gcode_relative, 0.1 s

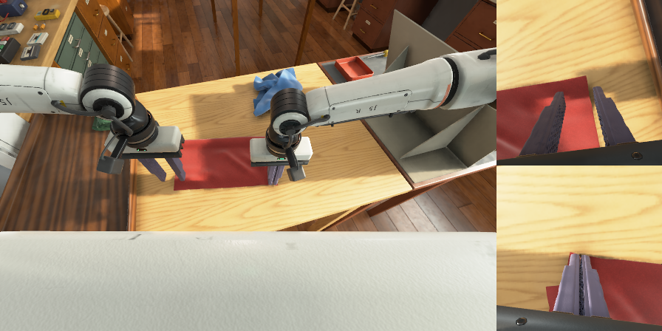R 374 -70 16, 0 -1 -100, -4 100 -1, 2. L 363 201 62, 0 0 -100, -3 100 0, 40. Base. Head 0 60. Camera 137 0 505, 50 0 -87, 0 -100 0

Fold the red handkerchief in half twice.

T1 G91 G1 X1.4 Y0.0 Z6.9 A0.0 B0.0 C0.0 S0.0
